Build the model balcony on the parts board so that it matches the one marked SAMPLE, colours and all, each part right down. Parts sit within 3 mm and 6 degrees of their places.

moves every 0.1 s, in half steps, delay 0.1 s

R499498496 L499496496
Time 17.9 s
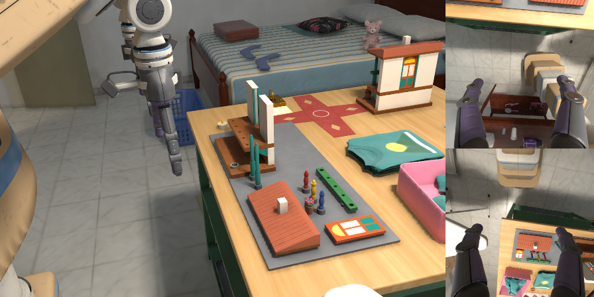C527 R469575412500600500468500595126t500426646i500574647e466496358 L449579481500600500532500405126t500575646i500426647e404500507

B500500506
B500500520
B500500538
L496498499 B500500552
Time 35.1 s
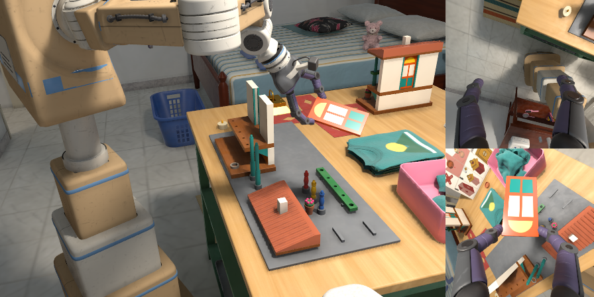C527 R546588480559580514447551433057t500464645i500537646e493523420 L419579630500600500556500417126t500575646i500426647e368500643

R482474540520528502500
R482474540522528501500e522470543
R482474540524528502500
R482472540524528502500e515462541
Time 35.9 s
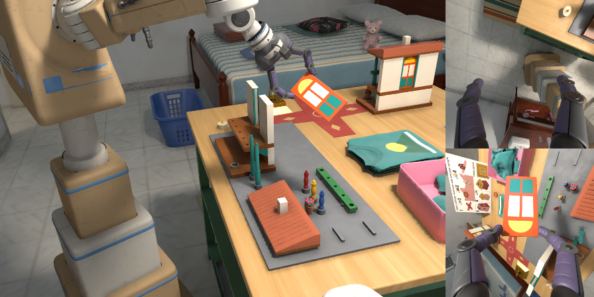C527 R540579497563576516427565478057t500464645i500537646e499510436 L419579630500600500556500417126t500575646i500426647e368500643

R484474538524526502500e504460547 L497496499
R482476538524526502500e501458551
R481480536524526502500e498458554
R479480537525526500500e495458557
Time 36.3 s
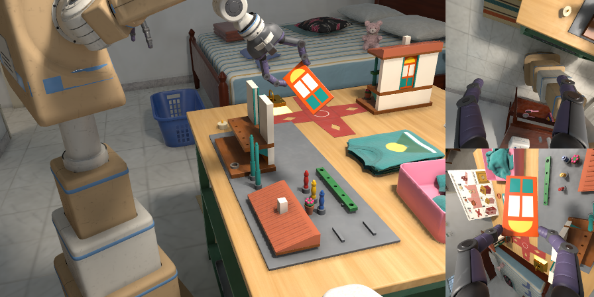C527 R537574505565574517424565503057t500464645i500537646e499501446 L419579630500600500556500417126t500575646i500426647e368500643

R478478540525526500500e492458560
R478478540524526502500e488458562
R480478541524526502500e482458564
R480482539524526502500e480464564
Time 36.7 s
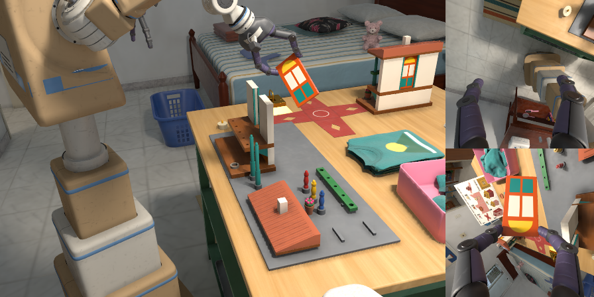C527 R533570513568572518427562529057t500464645i500537646e496492458 L419579630500600500556500417126t500575646i500426647e368500643

R480484539526526501500
R482486538526526501500e481476562
R482488538526526501500e475474566
R480490539524526502500
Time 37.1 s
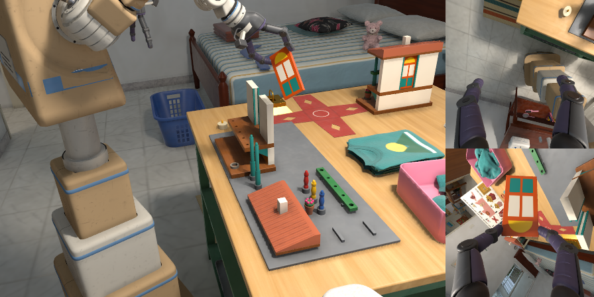C527 R530568522570569517434554553057t500464645i500537646e491486471 L419579630500600500556500417126t500575646i500426647e368500643

R478492540524526502500
R480496539526526501500e476494559
R480496541528524501500e470490559
R482500538528524501500
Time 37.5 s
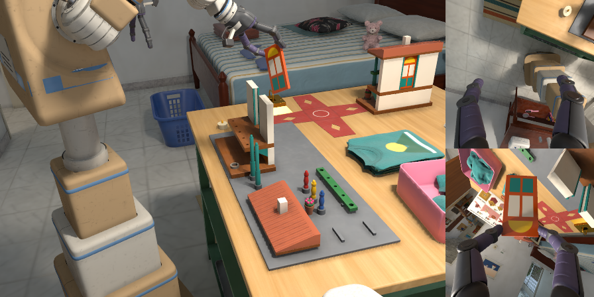C527 R526567531573567516445542573057t500464645i500537646e486484483 L419579630500600500556500417126t500575646i500426647e368500643

R482504538529524503500
R480508539527522503500e476508553
R479510542528522501500e466504559
R479512542528522501500
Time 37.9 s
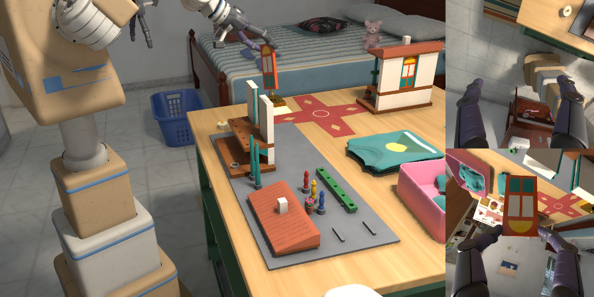C527 R522568540574565517459525587057t500464645i500537646e481484495 L419579630500600500556500417126t500575646i500426647e368500643

R480514541528522501500
R482514538526520501500
R484514533524518502500
R486512526520514502500
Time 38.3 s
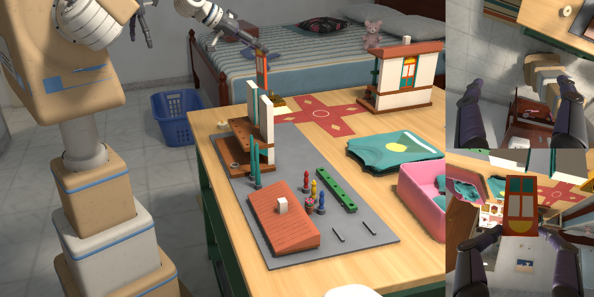C527 R519571549576562517473507596057t500464645i500537646e477489504 L419579630500600500556500417126t500575646i500426647e368500643

R489506517513510500500
R494500506506506500500
hold
hold
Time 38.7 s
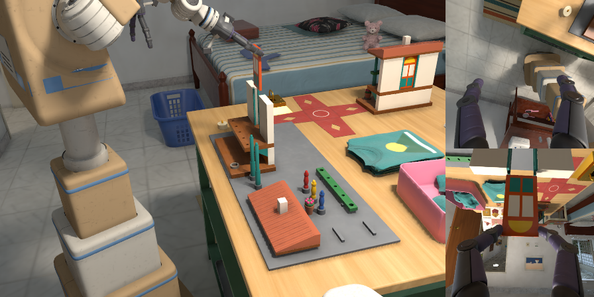C527 R517573552577561516479500598057t500464645i500537646e476491507 L419579630500600500556500417126t500575646i500426647e368500643

hold
R499498496
R499498496
R500500494
hold
R500498494
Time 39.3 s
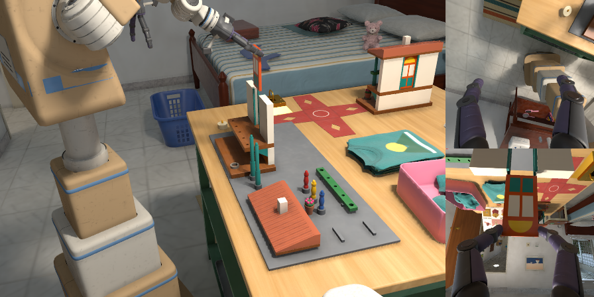C527 R517573552577561517479500598057t500464645i500537646e476492507 L419579630500600500556500417126t500575646i500426647e368500643

hold
hold
R499500496
R499502498
R499508498501498497500e496506508
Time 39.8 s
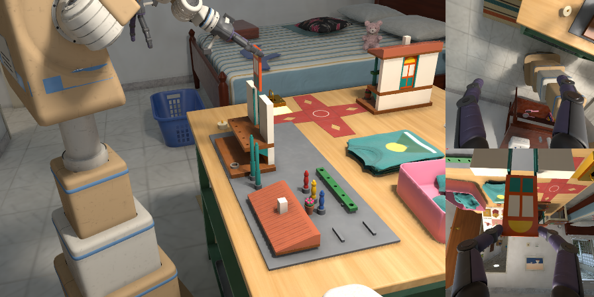C527 R517574552577561517479500598057t500464645i500537646e476492507 L419579630500600500556500417126t500575646i500426647e368500643

R500510500
R499508498501498497500
R497504499
hold
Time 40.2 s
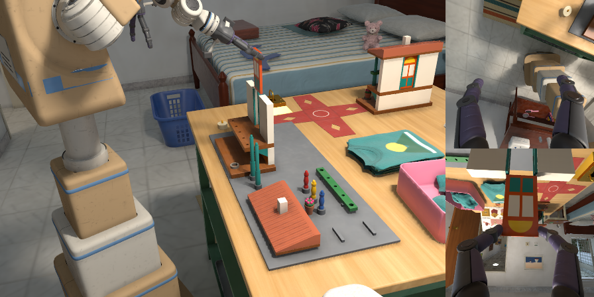C527 R517576553578560518478499598057t500464645i500537646e475493509 L419579630500600500556500417126t500575646i500426647e368500643

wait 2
R501498496
R502498495500498500500
hold
R498498494
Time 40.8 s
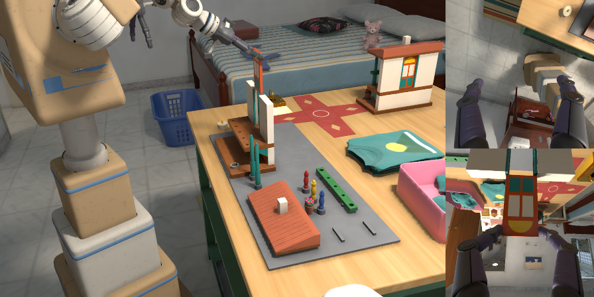C527 R518576552578560519477499597057t500464645i500537646e476493508 L419579630500600500556500417126t500575646i500426647e368500643

R498500494
R499502496
R499504498
R499504496
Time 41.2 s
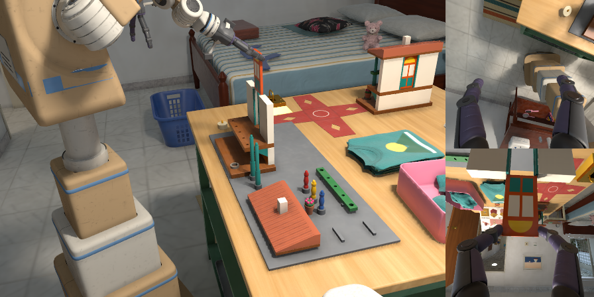C527 R518577552578560519477499597057t500464645i500537646e476494509 L419579630500600500556500417126t500575646i500426647e368500643

R499504496
R499506496
R499510496
R499510496
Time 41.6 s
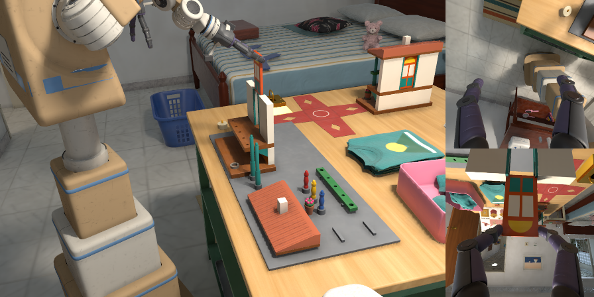C527 R518578552578560519477500597057t500464645i500537646e476495509 L419579630500600500556500417126t500575646i500426647e368500643

R499510498
R499510498
R499510496
R499508496
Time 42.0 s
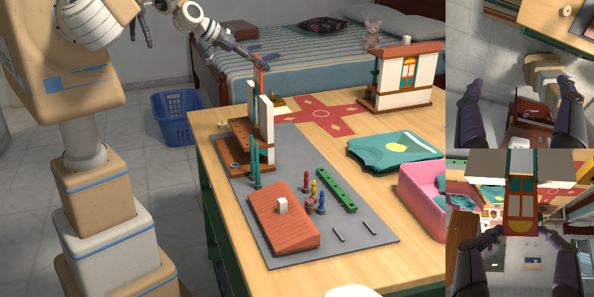C527 R518581552578560519477500597057t500464645i500537646e477497510 L419579630500600500556500417126t500575646i500426647e368500643

R498508494
R500508494
R498508494
R499510496
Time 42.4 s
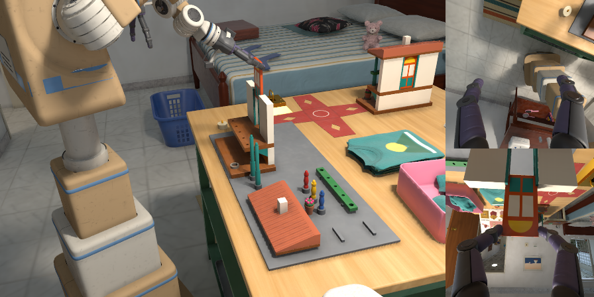C527 R518583552578560519477499597057t500464645i500537646e477499511 L419579630500600500556500417126t500575646i500426647e368500643

R499510496
R499510496
R499510496
R499510496
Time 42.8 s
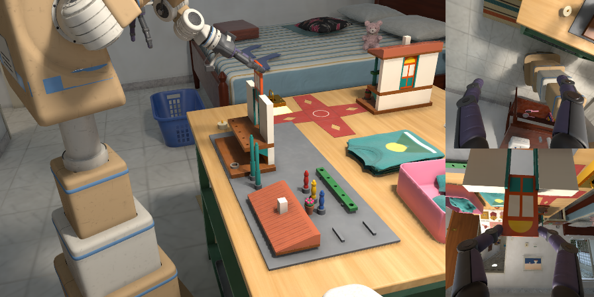C527 R518586552578560519477499597057t500464645i500537646e477501512 L419579630500600500556500417126t500575646i500426647e368500643

R499508498
R499508498
R499510496
R499510496
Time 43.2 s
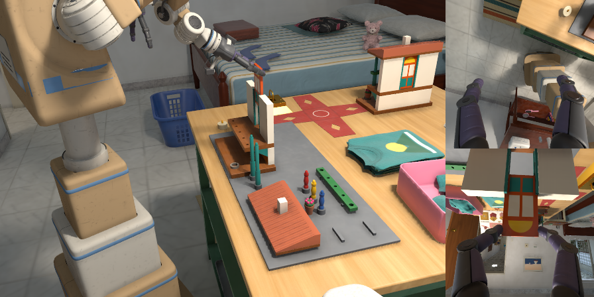C527 R518588552578560519477499597057t500464645i500537646e477503513 L419579630500600500556500417126t500575646i500426647e368500643

R499508496
R499508496
R499508496
R499508496
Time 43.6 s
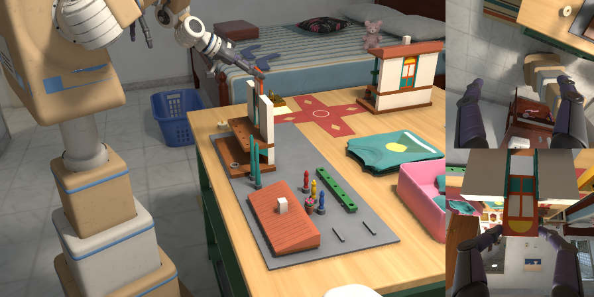C527 R518591552578560519477500597057t500464645i500537646e478505514 L419579630500600500556500417126t500575646i500426647e368500643

R499508496
R499508496
R499508496
R499510496
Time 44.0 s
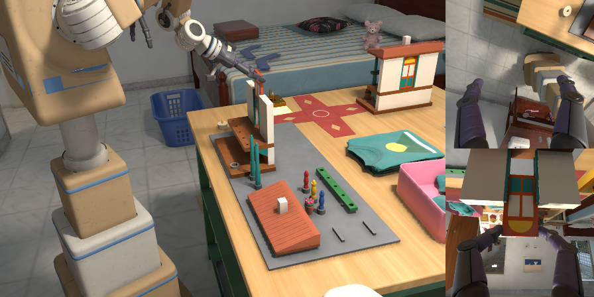C527 R518593552578560519477499597057t500464645i500537646e478507514 L419579630500600500556500417126t500575646i500426647e368500643

R499510496e498508505
R501510496
R501508497
R501510497
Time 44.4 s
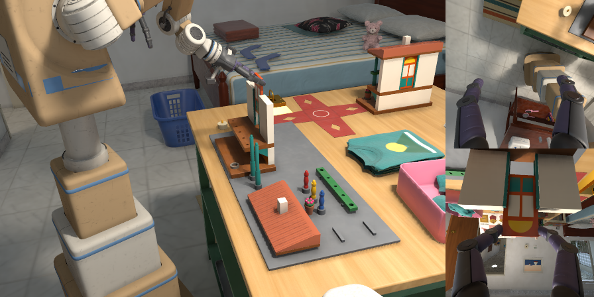C527 R518595552578560519477499597057t500464645i500537646e477508515 L419579630500600500556500417126t500575646i500426647e368500643

R501510496
R499510496
R499510496
R499510496
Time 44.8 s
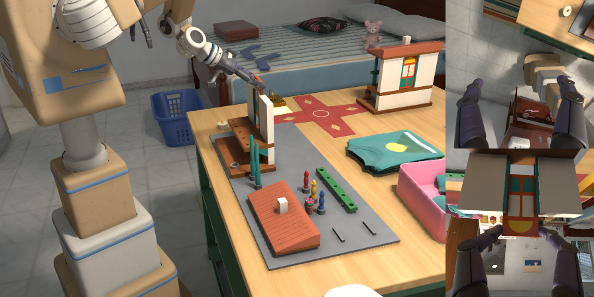C527 R518598552578560518477499597057t500464645i500537646e478511516 L419579630500600500556500417126t500575646i500426647e368500643

R499508496e509518497
R497508497
R499510496e511520496
R499508498
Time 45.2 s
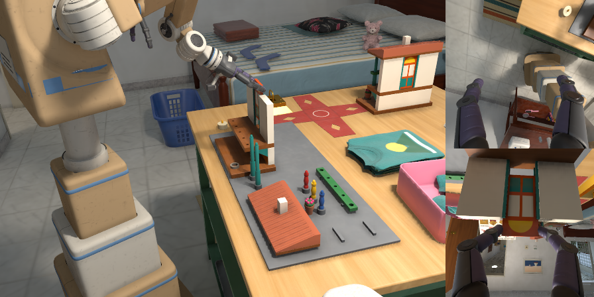C527 R518600552578560518477500597057t500464645i500537646e479514516 L419579630500600500556500417126t500575646i500426647e368500642

R499506498
R497502497
hold
R499498496
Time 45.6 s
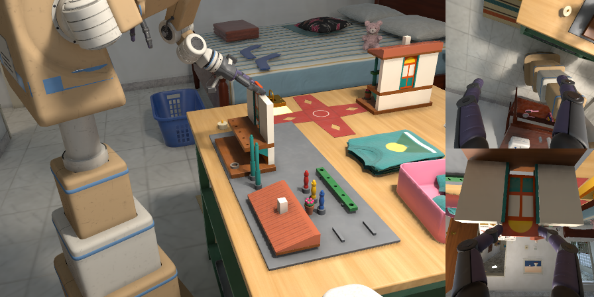C527 R518602552578560519477500597057t500464645i500537646e479515516 L419579630500600500556500417126t500575646i500426647e368500643

hold
Rt500516497i500475494
Rt500499500i500499500
Rt500498500i500502500
Rt500496500i500504500
Rt500494500i500506500
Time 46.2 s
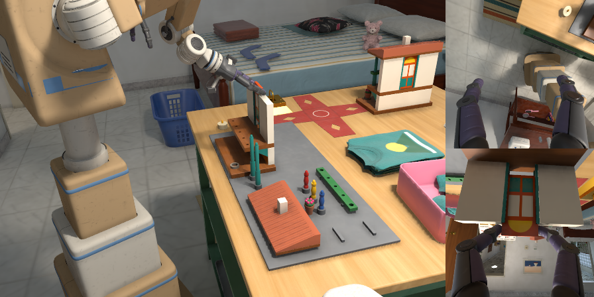C527 R518602552578560519477499597063t500461646i500540646e479515516 L419579630500600500556500417126t500575646i500426647e368500643

Rt500494500i500506500
Rt500496500i500503500
Rt500499500
Ri500499500
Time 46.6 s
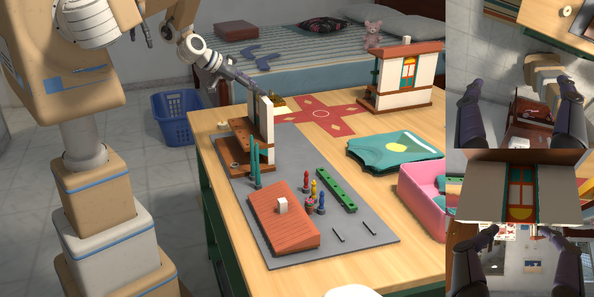C527 R518602552578560519477499597072t500455646i500544646e479515516 L419579630500600500556500417126t500575646i500426647e368500643

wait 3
R499494496
R498488494
R495478493
R492468494
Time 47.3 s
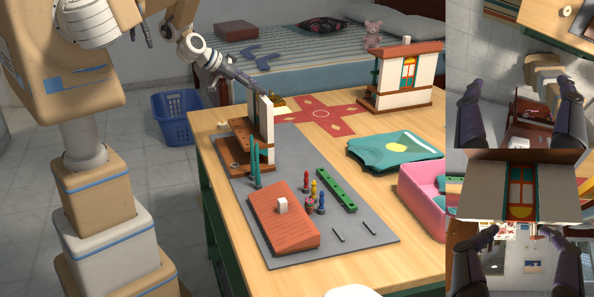C527 R517600552578560519477499597072t500455646i500544646e479514515 L419579630500600500556500417126t500575646i500426647e368500643

R487460494501500502500
R482456491500500506500
R481456488498502511500e502450480
R479460488496502514500e493444481
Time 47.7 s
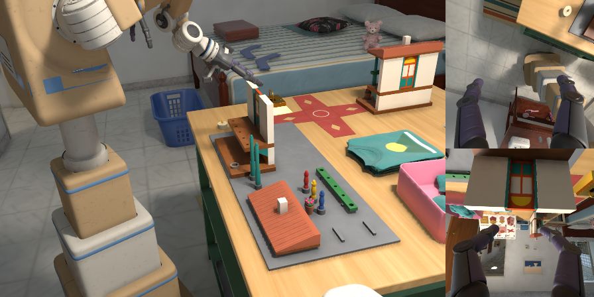C527 R514592551575563518477499597072t500455646i500544646e479505512 L419579630500600500556500417126t500575646i500426647e368500643

R481468490496502514500
R484478491498500511500e497468484
R492486494498500507500
hold
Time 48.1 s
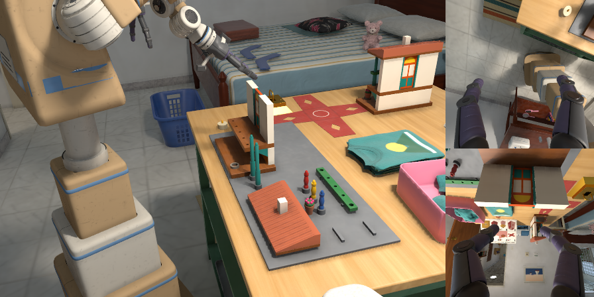C527 R511587550570569517478499597072t500455646i500544646e478497509 L419579630500600500556500417126t500575646i500426647e368500643

hold
R499498496
hold
R500498489t500512500i500488500
R507498478499498503500
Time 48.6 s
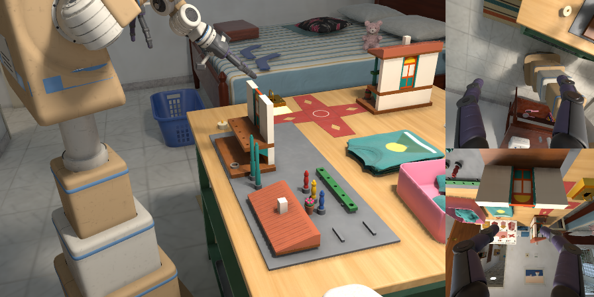C527 R511587549570570516478499598067t500458646i500542646e479497509 L419579630500600500556500417126t500575646i500426647e368500643

R518500460498498505500t500512500i500488500
R526502442498496507500t500511500i500488500
R533504427498494507500t500511500i500488500
R536508417497492510500t500503499i500495499
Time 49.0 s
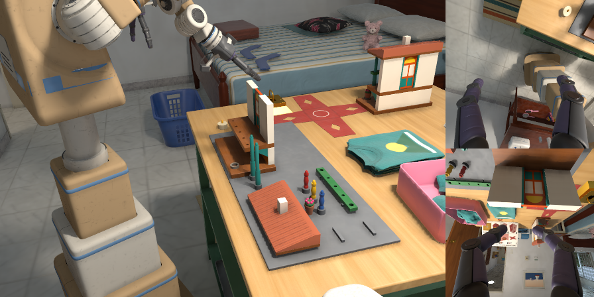C527 R516588539566573517475500597036t500474646i500526647e487495498 L419579630500600500556500417126t500575646i500426647e368500643

R538512415496492512500t500512496i500482494e564512386
R540516414496492512500t500503500i500494499e568534368
R540520416496492512500t500512497i500483495e563556355
R540520416498492511500t500499502i500501502e544562353
